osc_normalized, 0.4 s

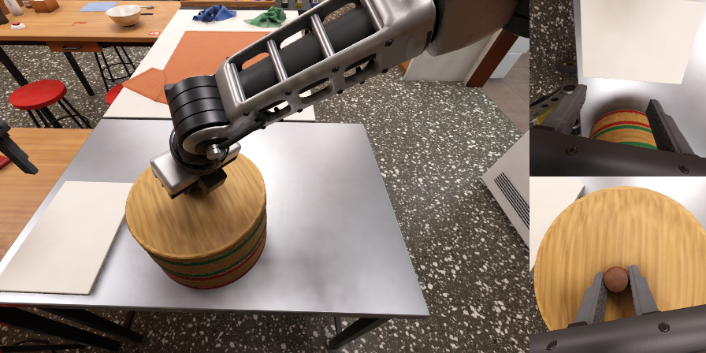R 387 134 983, 32 31 -90, 70 -71 0, 27. L 342 410 1012, 0 -1 -100, 99 -15 0, 72. Base. Head 2 50. Camera 117 3 1323, 64 2 -77, 3 -100 0

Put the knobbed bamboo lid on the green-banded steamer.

[0.002, -0.005, 0.000, 0.005, -0.002, 0.001, 0.01, 0.000, 0.000, 0.000, 0.000, 0.000, 0.000, -0.31, 0.000, 0.000, 0.000, 0.000, 0.000]
